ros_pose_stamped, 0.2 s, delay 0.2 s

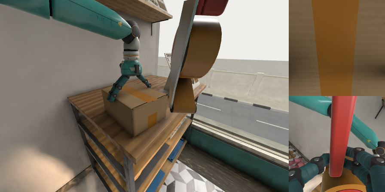R 385 -60 349, 3 99 -17, 91 4 41, 16, tips 0 -18 145, 12 16 146, -12 13 146. L 589 117 97, -1 0 -100, 73 -68 -1, 126, tips 0 97 130, 12 -101 129, -12 -101 130. Base. Head 8 24. Camera 200 13 271, 91 13 -41, 14 -99 0
right_pose: {position: {x: 0.3851, y: -0.0601, z: 0.3490}, orientation: {x: -0.424, y: -0.636, z: -0.547, w: 0.342}}
right_gripper: {position: 0.0157}
right_thumb: {thumb_x: 0.0000, thumb_y: -0.0182, thumb_z: 0.1446}
right_index: {index_x: 0.0115, index_y: 0.0158, index_z: 0.1461}
right_middle: {middle_x: -0.0115, middle_y: 0.0132, middle_z: 0.1462}
left_pose: {position: {x: 0.5888, y: 0.1172, z: 0.0972}, orientation: {x: -0.916, y: -0.400, z: 0.004, w: 0.001}}
left_gripper: {position: 0.1261}
left_thumb: {thumb_x: 0.0000, thumb_y: 0.0970, thumb_z: 0.1300}
left_index: {index_x: 0.0115, index_y: -0.1013, index_z: 0.1292}
left_middle: {middle_x: -0.0115, middle_y: -0.1012, middle_z: 0.1297}
base: {forward: 0.0000, left: 0.0000, turn_left: 0.000}
head: {pan: 0.139, tilt: 0.418}

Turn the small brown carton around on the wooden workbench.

right_pose: {position: {x: 0.3852, y: -0.0601, z: 0.3497}, orientation: {x: -0.422, y: -0.636, z: -0.549, w: 0.340}}
right_gripper: {position: 0.0007}
right_thumb: {thumb_x: 0.0000, thumb_y: 0.0065, thumb_z: 0.1333}
right_index: {index_x: 0.0115, index_y: -0.0052, index_z: 0.1367}
right_middle: {middle_x: -0.0115, middle_y: -0.0059, middle_z: 0.1372}
left_pose: {position: {x: 0.5911, y: 0.1151, z: 0.0950}, orientation: {x: -0.970, y: -0.243, z: 0.001, w: -0.002}}
left_thumb: {thumb_x: 0.0000, thumb_y: 0.0936, thumb_z: 0.1324}
left_index: {index_x: 0.0115, index_y: -0.0990, index_z: 0.1310}
left_middle: {middle_x: -0.0115, middle_y: -0.0988, middle_z: 0.1317}
base: {forward: -0.0002, left: 0.0000, turn_left: 0.000}
